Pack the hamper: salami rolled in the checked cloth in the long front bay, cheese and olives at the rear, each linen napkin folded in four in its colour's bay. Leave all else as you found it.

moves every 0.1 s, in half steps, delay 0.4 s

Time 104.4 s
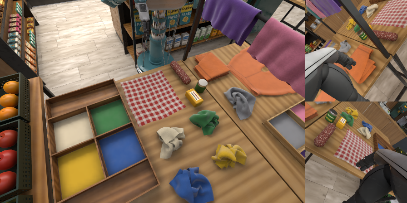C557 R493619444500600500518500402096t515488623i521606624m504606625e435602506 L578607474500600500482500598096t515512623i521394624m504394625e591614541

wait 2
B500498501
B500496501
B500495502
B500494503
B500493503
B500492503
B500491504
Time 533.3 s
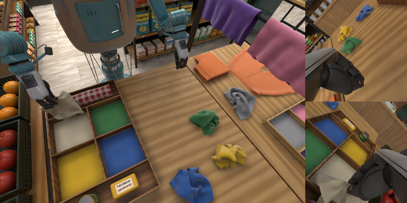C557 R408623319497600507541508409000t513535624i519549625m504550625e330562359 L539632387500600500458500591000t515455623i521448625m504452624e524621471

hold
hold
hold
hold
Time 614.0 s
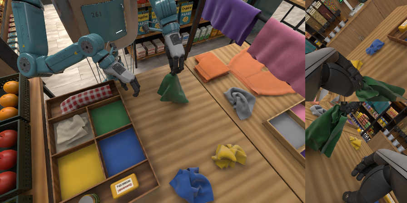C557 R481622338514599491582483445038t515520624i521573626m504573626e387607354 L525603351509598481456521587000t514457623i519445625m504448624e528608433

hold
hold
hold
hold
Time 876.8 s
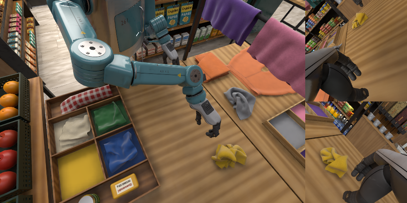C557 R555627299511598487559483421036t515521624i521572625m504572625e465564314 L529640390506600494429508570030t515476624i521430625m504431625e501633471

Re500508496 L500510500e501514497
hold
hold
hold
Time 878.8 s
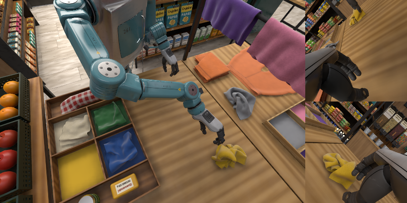C557 R566641294525593472562463431040t515519624i521574625m504574625e470580314 L529647390506600494429508570030t515476624i521430625m504431625e501642470

R502504499
R500500500
hold
hold
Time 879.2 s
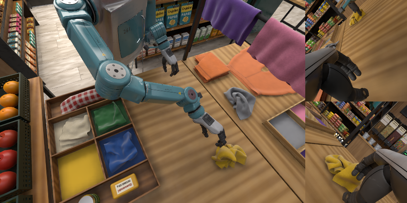C557 R569645293529590468562457435040t515519624i521574626m504574625e473584317 L529647390506600494429508570030t515476624i521430625m504431625e501642470

R506500495503502501500t500502500i500498500m500498500
R512500489t500505499i500496499m500498499
R519500485504502503500t500502500i500498500m500498500
R520500483505504504500t500506499i500496499m500498499
R522500482505504504500t500499500i500501500m500499500
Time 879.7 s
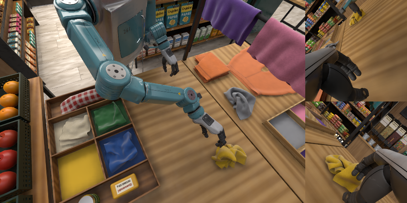C557 R570645293530590468562457435040t515519624i521574626m504574625e473584317 L529647390506600494429508570030t515476624i521430625m504431625e501642470

R520502483504504503500
R519504484504504503500t500497501i500502501m500501501
R515504485505502504500
R512504489505502504500
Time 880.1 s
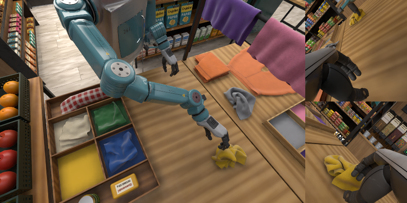C557 R573645289527592470561460432032t515524623i521570625m504571625e478584321 L529647390506600494429508570030t515476624i521430625m504431625e501642470

R510504493504504503500
R506506495
R504510495503500501500
R503516496
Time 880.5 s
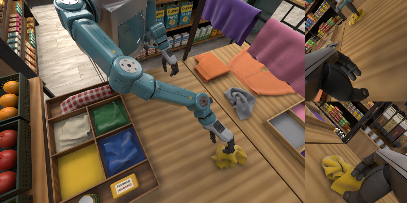C557 R577646286523593473561464429036t515521624i521572626m504572626e483585326 L529647390506600494429508570030t515476624i521430625m504431625e501642470

R503520496
R504524498
R502526499501502502500
R500524500
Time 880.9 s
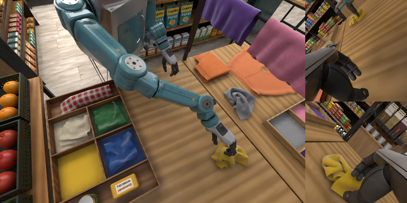C557 R578648285522594475560466428036t515521624i521572626m504572626e485586328 L529647390506600494429508570030t515476624i521430625m504431625e501642470

R500518500
hold
hold
hold
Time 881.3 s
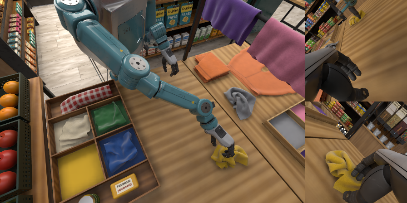C557 R579653285521595475560468427036t515521624i521572626m504572626e488590334 L529647390506600494429508570030t515476624i521430625m504431625e501642470

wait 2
R500504500t500505500i500494500m500494500
hold
R498504501t500505500i500494500m500494500
Rt500504500i500494500m500494500
R498502501t500503500i500494499m500494499
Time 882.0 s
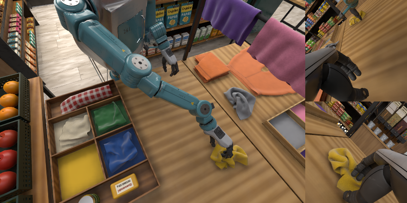C557 R579655285521595475560468427035t515522624i521572626m504572626e489591335 L529647390506600494429508570030t515476624i521430625m504431625e501642470

Rt500504500i500493499m500494499
R498502501t500504500i500494500m500494500
R498504501t500504500
Rt500504500i500495500m500495500
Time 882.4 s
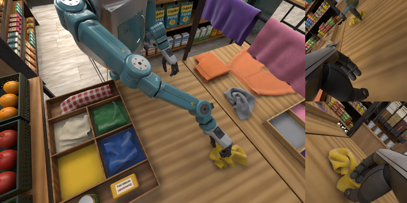C557 R578655285521595475560468427021t515528624i521563626m504564626e488591334 L529647390506600494429508570030t515476624i521430625m504431625e501642470

Rt500504500i500494500m500494500
R500504500t500504500i500495500m500494500
R499504503t500504500i500494499m500494500
Rt500504500i500494498m500494499
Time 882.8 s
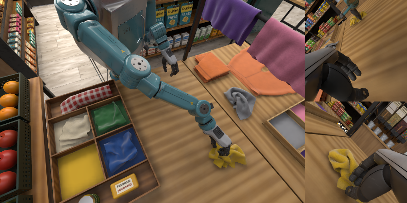C557 R578655285521595475560468427009t515533624i521557626m504558626e488591334 L529647390506600494429508570030t515476624i521430625m504431625e501642470

R498502501t500504500i500496499m500495499
Rt500505500
Rt500505500
Rt500506500
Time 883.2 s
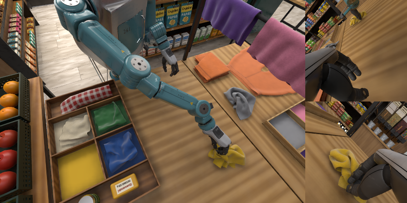C557 R578656286521595475560468427000t515538624i521550625m504550626e487592333 L529647390506600494429508570030t515476624i521430625m504431625e501642470

Rt500507499
Rt500505499
Rt501508497i499494498m500497499
Rt501511496i499491497
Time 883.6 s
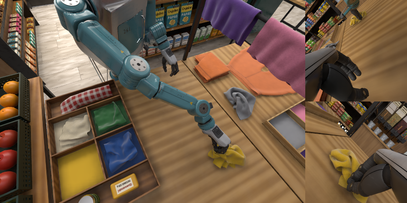C557 R578656286521595475560468427000t515540625i522550626m504547625e487591333 L529647390506600494429508570030t515476624i521430625m504431625e501642470

Rt501512495m500496498
hold
Rt502515494i498489495m501495497
Rt503523490i497483493m501493496
Rt504526488i497482491m501493496
hold
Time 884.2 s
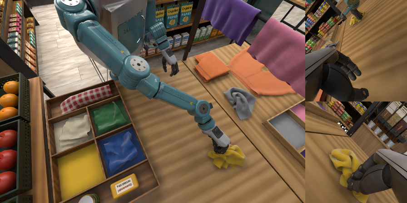C557 R578656286521595475560468427000t515543624i522550626m504546625e487591333 L529647390506600494429508570030t515476624i521430625m504431625e501642470

hold
Ri498481491
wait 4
R500496500
R500492500
R501486497503498501500
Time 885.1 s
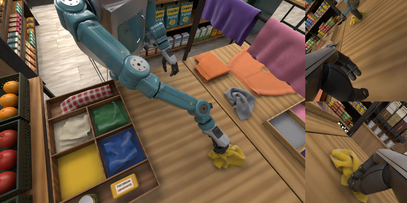C557 R578656286521595475560468427000t513545624i521550625m503544624e487592333 L529647390506600494429508570030t515476624i521430625m504431625e501642470

R501482497
R499480498
R499480498503500501500
R502480499e499480489
R501480497e498480492
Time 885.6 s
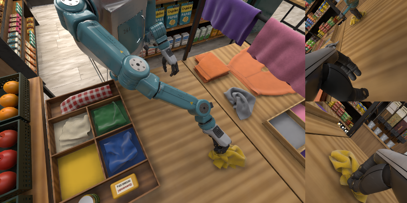C557 R578654286521595476561468427000t513545624i521550625m503544624e487590332 L529647390506600494429508570030t515476624i521430625m504431625e501642470

R499484498503500501500t502498501i500499500m501504501
R499488498i500501500m501506501
hold
Rt501507498i499494498m501501500
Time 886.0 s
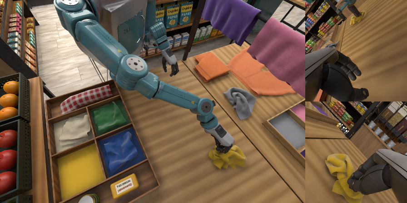C557 R578650286521595478561470427000t513546624i521550625m503544624e486586329 L529647390506600494429508570030t515476624i521430625m504431625e501642470

Rt502515494i499487495m500497498
hold
Rt502511496i498490496m500498499
Rt502511496i497490496m501498499
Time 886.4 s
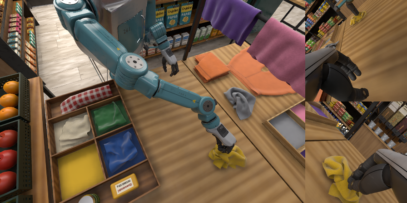C557 R578648285520596479561471427000t515544624i521553626m504549625e485585328 L529647390506600494429508570030t515476624i521430625m504431625e501642470

hold
hold
hold
hold
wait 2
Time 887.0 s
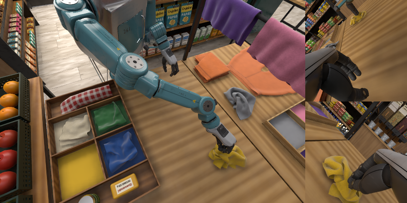C557 R578648285520596479561471427000t514545624i521552626m505548624e485585328 L529647390506600494429508570030t515476624i521430625m504431625e501642470

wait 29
R503500505
R504500512
R505502518501500502500
R506504520
R507506519501500502500
R507508517
R505510513501500502500
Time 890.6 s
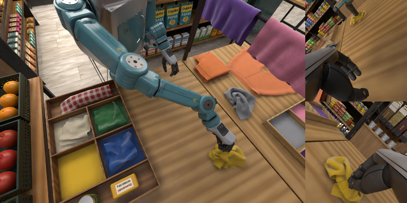C557 R579648287520596479561471427000t514545624i521552626m505548624e486585329 L529647390506600494429508570030t515476624i521430625m504431625e501642470

R504510512502500504500
R505510509
R505512504501500502500
R504514503
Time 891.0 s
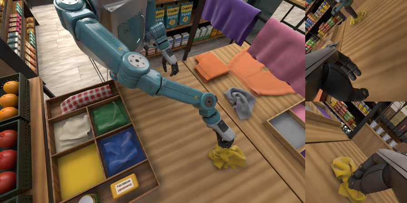C557 R580649291519596480562472426000t514545624i521552626m505548624e487586331 L529647390506600494429508570030t515476624i521430625m504431625e501642470

R501516502
R502516499
R504516498
R504512495
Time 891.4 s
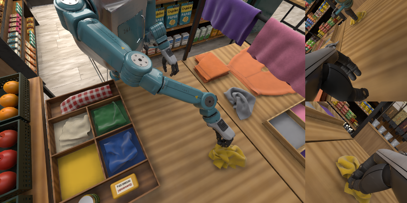C557 R581652292517597480562474426000t514545624i521552626m505548624e489588334 L529647390506600494429508570030t515476624i521430625m504431625e501642470

R504508495
hold
R500502500
hold
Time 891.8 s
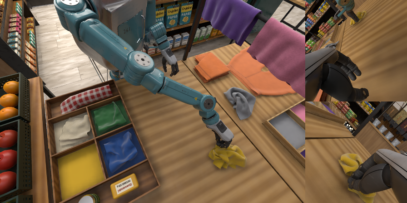C557 R581655292517597480562474426000t514545624i521552626m505548624e491590338 L529647390506600494429508570030t515476624i521430625m504431625e501642470

hold
hold
hold
hold
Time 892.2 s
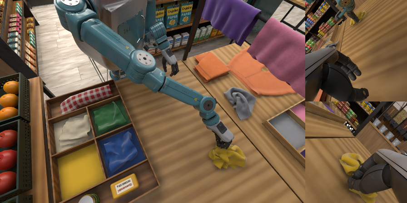C557 R581656292517597480562474426000t514545624i521552626m505548624e492591340 L529647390506600494429508570030t515476624i521430625m504431625e501642470

R502502499
R502504499
R502506499
R502506499t504524488i498478490m500489496
R500506500
R498506501
R498508501i497479490
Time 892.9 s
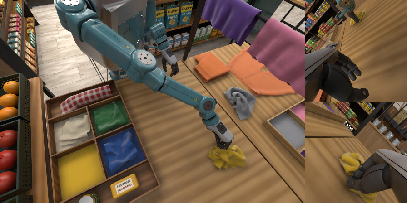C557 R582656291517597480562474426000t514545624i521552626m505548624e493592342 L529647390506600494429508570030t515476624i521430625m504431625e501642470

Rm497492495
hold
hold
hold
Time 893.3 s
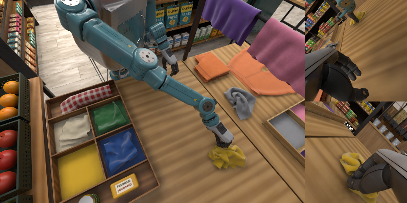C557 R582657291518596480562474426000t516545624i522551626m508546625e494592344 L529647390506600494429508570030t515476624i521430625m504431625e501642470

R496506502
R494506505
R491508509
R489508510
R487508514
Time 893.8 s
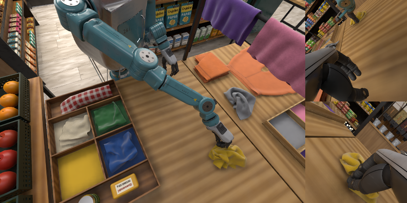C557 R582657291517596480562474426000t516546624i523551626m507546625e494592343 L529647390506600494429508570030t515476624i521430625m504431625e501642470

R484510517501500502500
R482510518
R482512518
R482512518
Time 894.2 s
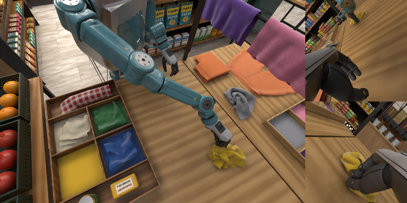C557 R580657293518596480562473426000t516546624i523551626m507546625e490591336 L529647390506600494429508570030t515476624i521430625m504431625e501642470

R483514520
R483514520
R482514521
R482514521
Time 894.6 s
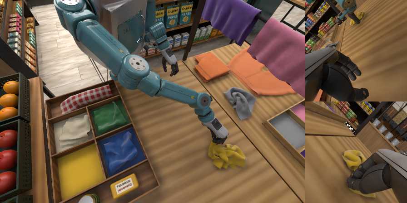C557 R578657296517596480562473426000t516546624i523551626m507547625e486590331 L529647390506600494429508570030t515476624i521430625m504431625e501642470

R482514521
R482514521
R482514521
R482514518
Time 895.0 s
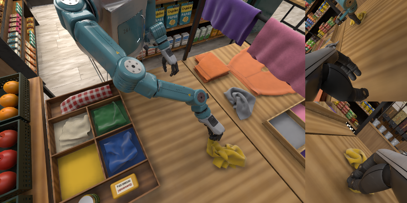C557 R574657300518596480562473426000t516546624i523551626m507547625e482589327 L529647390506600494429508570030t515476624i521430625m504431625e501642470

R483514515
R487514514
R490514512
hold
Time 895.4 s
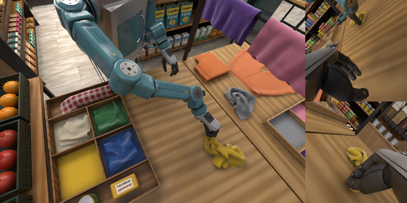C557 R572657303518596480562473426000t516546624i523551626m507547625e480589325 L529647390506600494429508570030t515476624i521430625m504431625e501642470

hold
hold
R500502500500500500500
R498504501501500502500
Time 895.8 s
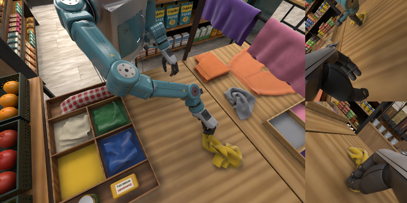C557 R570657306517596480562473426000t516546624i523551626m507547625e479589323 L529647390506600494429508570030t515476624i521430625m504431625e501642470

R496504502504500503500
R496500500505500504500
R497496499505500504500
R499492498
R499490498503500501500
R500492500
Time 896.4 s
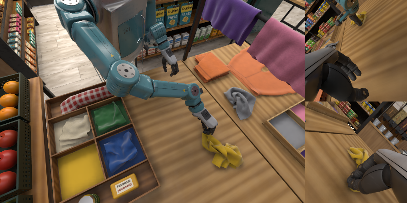C557 R569657306517597481562474426000t516546624i523551626m507547625e479589323 L529647390506600494429508570030t515476624i521430625m504431625e501642470

R500498500501500502500
hold
Rt500506498i498494497m497501499
hold
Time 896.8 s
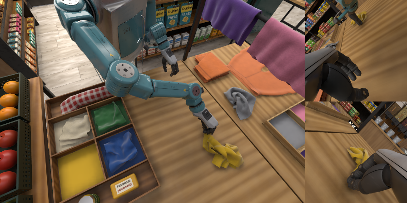C557 R569655306514597483563478426000t516546624i523551626m507546625e478587322 L529647390506600494429508570030t515476624i521430625m504431625e501642470

Rt500508497i498492497m498500499
Rt502514494i498487495m500497498
R502498499t501509496i498492496m500501499
R501494497503502501500t501493500i499507500m500512501
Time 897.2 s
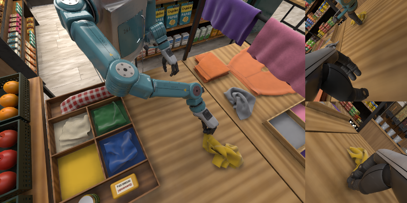C557 R569655306514598483563478425000t516545624i522552626m505547624e478587322 L529647390506600494429508570030t515476624i521430625m504431625e501642470

R502488495504504503500t501481501i500515500m500518502
R503484492505506504500t500476502i501517500m500521503
R503482492506506503500i500513499m500513500
R503480492506506503500
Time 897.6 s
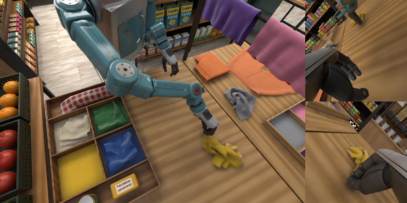C557 R569655306513598484563479425000t515546623i521554626m504551624e478587322 L529647390506600494429508570030t515476624i521430625m504431625e501642470

R502480490507506505500i499502500
R503482492505506506500m500501500
R503486492505506504500
R502488495504504503500
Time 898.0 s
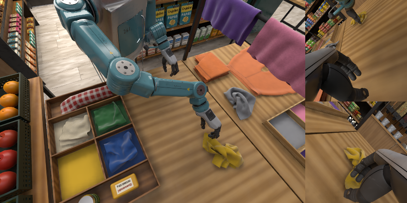C557 R569651304510599487560484422032t515523625i522571625m504570625e480585323 L529647390506600494429508570030t515476624i521430625m504431625e501642470

R501492497
hold
hold
R501504497501506502500
